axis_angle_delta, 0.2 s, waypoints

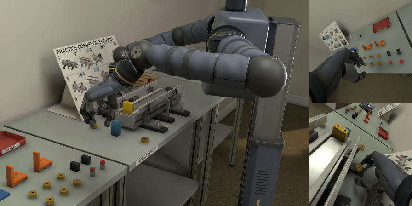R 483 -168 39, -12 4 -99, 41 91 -1, 30, tips 15 19 124, 13 83 126, 6 44 74, -10 40 65, -21 39 60. L 393 431 222, 0 0 -100, -100 -9 0, 21, tips 15 -28 125, 24 -65 125, 6 -64 125, -10 -40 66, -21 -39 60. Base. Camera 136 1534 684, 10 -94 -33, -99 -13 7

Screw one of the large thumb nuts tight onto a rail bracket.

right position: 0.3 -0.4 0.0; rotation: -0.07 -0.80 -0.59 0.1; gripper: 2.5; thumb: 0.0 0.0 0.0; index: 0.2 -0.9 -0.1; middle: 0.0 0.0 -0.1; ring: 0.0 0.0 0.0; little: 0.0 0.0 0.0
left position: -0.1 0.0 0.0; rotation: 0.06 -0.99 0.12 0.1; gripper: 2.1; thumb: 0.0 0.0 0.0; index: 0.0 0.0 0.0; middle: 0.0 0.0 0.0; ring: 0.0 -0.1 -0.1; little: 0.0 0.0 0.0
base: 0.0 0.0 0.0
